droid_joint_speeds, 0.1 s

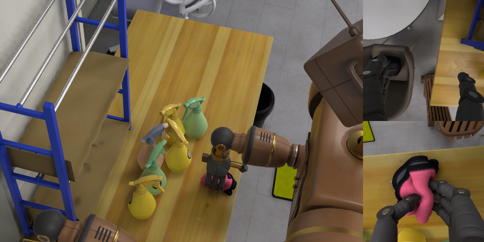R joints -11 11 105 10 -94 -87, 377 -292 25, 0 0 -100, 0 100 0, 12, tips 0 -13 143, 23 13 145, 0 17 147, -23 12 145. L joints 49 0 55 0 -104 90, 699 237 223, 0 0 -100, 0 -100 0, 126, tips 0 76 145, 23 -74 147, 0 -74 147, -23 -74 147. Torso joints 855. Camera 278 818 1640, 13 -63 -76, -97 -25 4

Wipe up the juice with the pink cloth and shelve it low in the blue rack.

[-0.01, 0.15, -0.02, 0.15, 0.03, 0.03, 1.00, 0.000, 0.000, 0.000, 0.000, 0.000, 0.000, 0.000, 0.000, 0.000, 0.000, 0.000, 0.000, 0.00, 0.00, 0.00, 0.00, 0.00, 0.00, 0.00, 0.000, 0.000, 0.000, 0.000, 0.000, 0.000, 0.000, 0.000, 0.000, 0.000, 0.000, 0.000, 0.000]
